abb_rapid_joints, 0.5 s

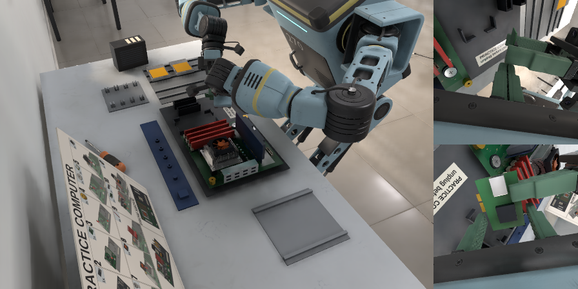R joints 109 33 -83 124 -120 55 -60, 456 34 101, 30 64 -70, 29 64 71, 62. L joints 121 44 -93 108 128 -61 28, 435 67 115, -29 -64 -71, -30 -64 70, 1. Torso joints 349. Base. Camera 811 910 732, -29 -69 -66, -92 40 -2
T_ROB_R: MoveAbsJ [108.8,32.6,-83.1,123.8,-120.0,55.5,-59.6], vmax, fine, tool0;
T_ROB_R: g_MoveTo 62.3;
T_ROB_L: MoveAbsJ [121.4,44.2,-93.3,108.1,127.5,-60.9,27.8], vmax, fine, tool0;
T_ROB_L: g_MoveTo 0.5;
Set_torso [348.9];
Set_base [0.0,0.0,0.0];

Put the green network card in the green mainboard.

T_ROB_R: MoveAbsJ [109.2,33.4,-82.7,124.5,-119.2,55.7,-59.8], vmax, fine, tool0;
T_ROB_R: g_MoveTo 64.1;
T_ROB_L: g_MoveTo 0.0;
